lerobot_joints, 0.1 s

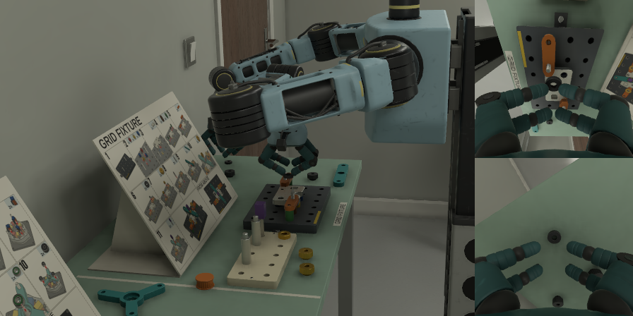R joints 81 51 -98 77 90 -72 -126, 542 -315 21, 2 5 -100, -89 46 0, 31, tips 19 -24 109, 19 23 109, -19 23 109, -19 -23 109. L joints 81 38 -91 136 -102 80 100, 288 35 104, 1 -19 -98, 100 2 1, 11, tips 19 13 109, 19 -14 109, -19 -10 107, -19 9 107. Torso joints 733. Base. Camera 17 1439 596, 25 -92 -30, -97 -25 -5
{"right_j1.pos": 81.1, "right_j2.pos": 50.8, "right_j3.pos": -98.0, "right_j4.pos": 76.9, "right_j5.pos": 89.5, "right_j6.pos": -71.8, "right_j7.pos": -126.4, "right_grip.pos": 28, "right_thumb_x.pos": 18.6, "right_thumb_y.pos": -23.7, "right_thumb_z.pos": 109.4, "right_index_x.pos": 18.6, "right_index_y.pos": 23.3, "right_index_z.pos": 109.2, "right_middle_x.pos": -18.6, "right_middle_y.pos": 23.4, "right_middle_z.pos": 109.1, "right_ring_x.pos": -18.6, "right_ring_y.pos": -23.4, "right_ring_z.pos": 109.3, "left_j1.pos": 80.6, "left_j2.pos": 38.0, "left_j3.pos": -91.1, "left_j4.pos": 136.5, "left_j5.pos": -102.4, "left_j6.pos": 79.9, "left_j7.pos": 99.8, "left_grip.pos": 10, "left_thumb_x.pos": 18.6, "left_thumb_y.pos": 13.2, "left_thumb_z.pos": 108.7, "left_index_x.pos": 18.6, "left_index_y.pos": -14.2, "left_index_z.pos": 108.9, "left_middle_x.pos": -18.6, "left_middle_y.pos": -9.5, "left_middle_z.pos": 106.6, "left_ring_x.pos": -18.6, "left_ring_y.pos": 9.4, "left_ring_z.pos": 106.5, "t1.pos": 732.9, "forward.pos": 0.0, "left.pos": 0.0, "turn_left.pos": 0.0}

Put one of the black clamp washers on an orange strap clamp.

{"right_j1.pos": 81.1, "right_j2.pos": 50.8, "right_j3.pos": -98.0, "right_j4.pos": 76.9, "right_j5.pos": 89.5, "right_j6.pos": -71.8, "right_j7.pos": -126.4, "right_grip.pos": 27, "right_thumb_x.pos": 18.6, "right_thumb_y.pos": -23.3, "right_thumb_z.pos": 108.8, "right_index_x.pos": 18.6, "right_index_y.pos": 22.9, "right_index_z.pos": 108.7, "right_middle_x.pos": -18.6, "right_middle_y.pos": 23.2, "right_middle_z.pos": 108.4, "right_ring_x.pos": -18.6, "right_ring_y.pos": -23.0, "right_ring_z.pos": 108.8, "left_j1.pos": 79.5, "left_j2.pos": 37.9, "left_j3.pos": -94.4, "left_j4.pos": 136.9, "left_j5.pos": -105.4, "left_j6.pos": 77.8, "left_j7.pos": 99.5, "left_grip.pos": 0, "left_thumb_x.pos": 18.6, "left_thumb_y.pos": 10.6, "left_thumb_z.pos": 107.4, "left_index_x.pos": 18.6, "left_index_y.pos": -9.2, "left_index_z.pos": 105.8, "left_middle_x.pos": -18.6, "left_middle_y.pos": -9.2, "left_middle_z.pos": 106.4, "left_ring_x.pos": -18.6, "left_ring_y.pos": 9.1, "left_ring_z.pos": 106.3, "t1.pos": 732.7, "forward.pos": 0.1, "left.pos": 0.0, "turn_left.pos": 0.0}
